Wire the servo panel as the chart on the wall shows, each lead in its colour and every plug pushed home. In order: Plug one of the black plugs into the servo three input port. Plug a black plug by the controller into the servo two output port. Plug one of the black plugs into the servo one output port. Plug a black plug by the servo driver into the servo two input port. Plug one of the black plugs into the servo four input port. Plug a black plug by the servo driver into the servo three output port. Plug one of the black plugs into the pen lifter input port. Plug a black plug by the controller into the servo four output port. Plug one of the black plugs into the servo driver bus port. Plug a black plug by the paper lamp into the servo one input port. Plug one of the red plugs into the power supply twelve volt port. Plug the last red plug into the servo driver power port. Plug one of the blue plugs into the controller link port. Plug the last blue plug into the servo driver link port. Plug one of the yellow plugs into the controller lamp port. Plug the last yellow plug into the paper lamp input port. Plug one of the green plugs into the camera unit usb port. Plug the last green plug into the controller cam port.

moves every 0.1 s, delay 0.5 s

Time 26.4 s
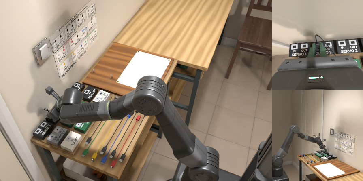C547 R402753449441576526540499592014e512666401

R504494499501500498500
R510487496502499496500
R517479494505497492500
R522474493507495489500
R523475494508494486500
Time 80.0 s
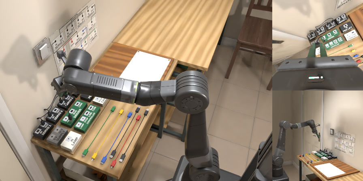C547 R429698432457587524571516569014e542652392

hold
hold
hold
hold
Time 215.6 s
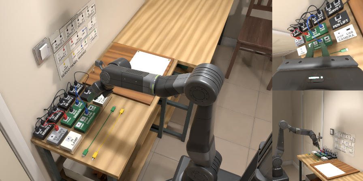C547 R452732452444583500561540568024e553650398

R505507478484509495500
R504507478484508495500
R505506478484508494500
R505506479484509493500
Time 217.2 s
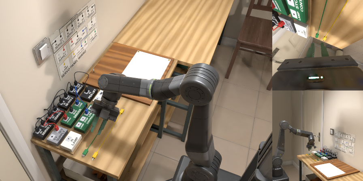C547 R458742416460577450592537484021e549651399

R500516490489505491500
R500514493492504493500
R500509496494503495500
R500504498
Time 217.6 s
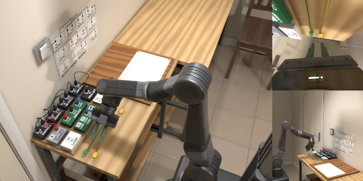C547 R459748408466570437593516467021e542652402

hold
hold
hold
R499507496
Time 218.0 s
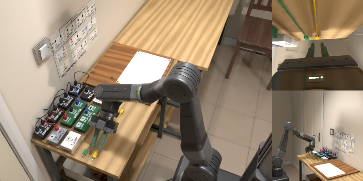C547 R459754405469564430592500460021e536655405

R498515493
R498517492
R498514494
R499508496
hold
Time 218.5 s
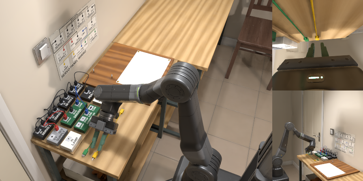C547 R458755405469564430591500459021e535655406

R501499500
R501499500500500500479
hold
hold
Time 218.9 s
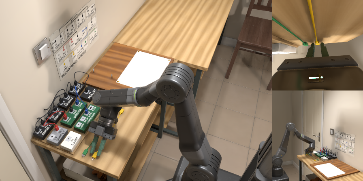C547 R457762402469564430591500460021e531657406

hold
hold
hold
hold
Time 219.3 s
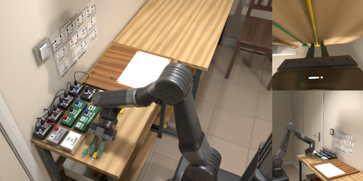C547 R457762402469564430591500460021e531657406

hold
R501489497501500501500
R502479492503499503500
R504470483506496505500
R504466474508494508500
R504465466510492510500
R505467463512491510500
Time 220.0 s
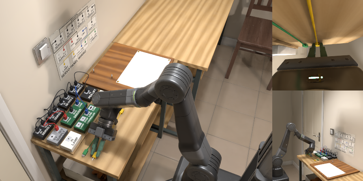C547 R457761401469564430591500460014e531657406

R505470462512490510500
R504472464512490511500
R502476468512490511500
R499479473512490510500
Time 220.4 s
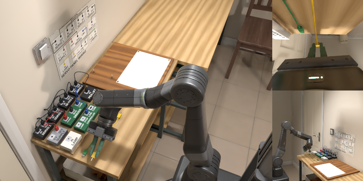C547 R458748393467568434593512466014e542652399

R493483480512490509500
R488486486513490509500
R484492494513490509500
R479496502513490510500
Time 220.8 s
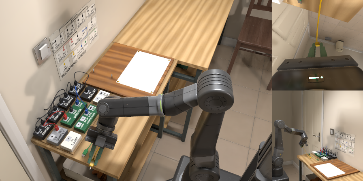C547 R460735376465575444593534487014e562648389

R473502513514491509500
R469505521514491509500
R471508528514491508500
R475507534515491508500
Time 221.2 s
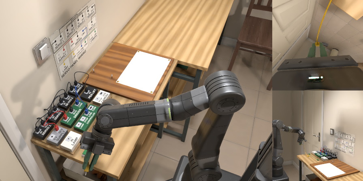C547 R455729369462580454588546508014e564648388

R480505540516491507500
R486505544516491506500
R492504548516492506500
R497503552516492506500
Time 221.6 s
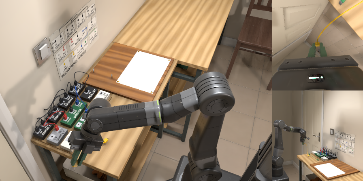C547 R443731377458584465579553531014e554649387

R501502554516492505500
R503503554517492504500
R505503550517493503500
R505504545517493504500
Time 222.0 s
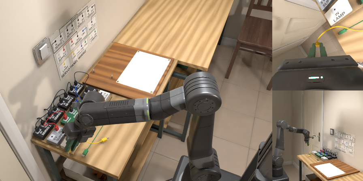C547 R436733396454586479568550553014e548650389

R505505538518493504500
R505507531518493503500
R504509522518493503500
R503512514518494503500
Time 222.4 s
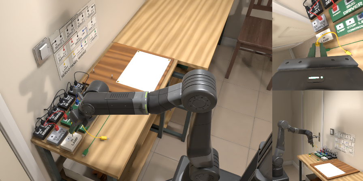C547 R436735416450586492559541570014e547650391

R502514509517495503500
R499517507516495503500
R495518505512496503500
R493517504507498502500
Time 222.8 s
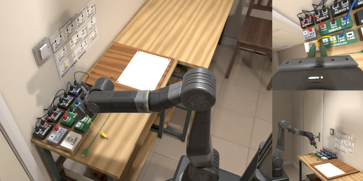C547 R438738432446583510548521585014e548650393

R495510503503499501500
hold
R501499500500500500500
hold
